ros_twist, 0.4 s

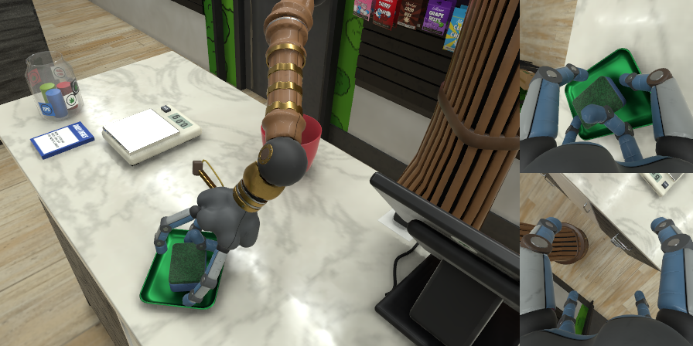R 599 -64 339, 1 33 -94, 68 -70 -23, 195, tips 0 -110 179, 109 0 179, 0 109 179, -109 0 179. L 711 754 21, 61 11 -79, 17 -98 0, 119, tips 0 46 179, 57 0 179, -2 -93 177, 26 0 113. Camera 538 1262 668, 6 -77 -64, -100 -7 0

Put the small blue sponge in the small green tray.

right_twist: {linear: {x: 0.000, y: 0.001, z: 0.000}, angular: {x: 0.00, y: 0.00, z: 0.00}}
right_gripper: {position: 0.195}
right_thumb: {thumb_x: 0.000, thumb_y: 0.000, thumb_z: 0.000}
right_index: {index_x: 0.000, index_y: 0.000, index_z: 0.000}
right_middle: {middle_x: 0.000, middle_y: 0.000, middle_z: 0.000}
right_ring: {ring_x: 0.000, ring_y: 0.000, ring_z: 0.000}
left_twist: {linear: {x: -0.001, y: 0.000, z: 0.004}, angular: {x: 0.00, y: 0.00, z: 0.00}}
left_gripper: {position: 0.117}
left_thumb: {thumb_x: 0.000, thumb_y: 0.014, thumb_z: 0.007}
left_index: {index_x: 0.000, index_y: 0.000, index_z: 0.000}
left_middle: {middle_x: 0.018, middle_y: 0.036, middle_z: 0.003}
left_ring: {ring_x: 0.000, ring_y: 0.000, ring_z: 0.000}
